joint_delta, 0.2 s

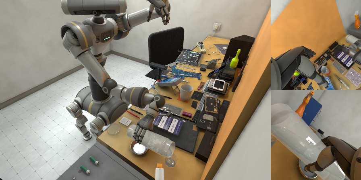R joints 57 -1 -10 57 -57 -98 95, 702 -301 80, 11 -42 -90, -7 -91 42, 65, tips 16 1 104, 16 81 105, 3 77 106, -11 78 102, -24 80 90. L joints 126 25 -60 104 79 -115 72, 538 40 536, 0 0 -100, -100 0 0, 81, tips 13 10 103, 18 -89 104, 3 -89 105, -11 -90 102, -24 -88 86. Torso joints 211. Camera 957 -699 744, -48 63 -61, 80 60 -2

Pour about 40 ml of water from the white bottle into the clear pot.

R500500500503499499498485t500549487i501476501m501482497r500495500l501498501 L500501500501500500500500
